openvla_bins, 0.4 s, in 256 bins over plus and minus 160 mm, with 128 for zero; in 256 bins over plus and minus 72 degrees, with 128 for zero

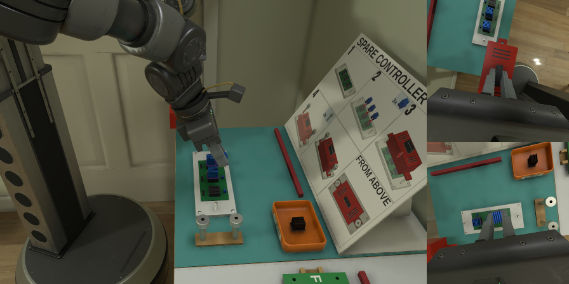R 15 28 713, 39 70 60, 14 60 -79, 17. L -73 -126 872, 1 98 19, -100 3 -8, 13. Base. Camera 1354, 2 -80 -60

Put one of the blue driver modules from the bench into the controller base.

119 159 142 128 133 131 0 128 128 128 128 128 128 0 128 128 128
